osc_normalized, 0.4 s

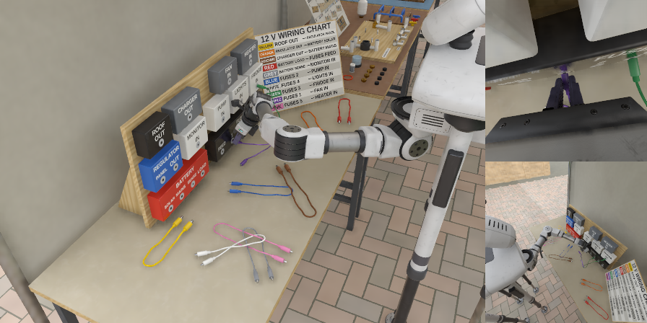R 861 -57 68, 48 -1 -88, 0 -100 1, 12. Base. Camera 145 1166 1051, 39 -69 -61, -88 -46 -4

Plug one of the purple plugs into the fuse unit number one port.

[0.021, 0.001, 0.003, 0.002, 0.030, -0.003, 1.00, 0.000, 0.000, 0.000]
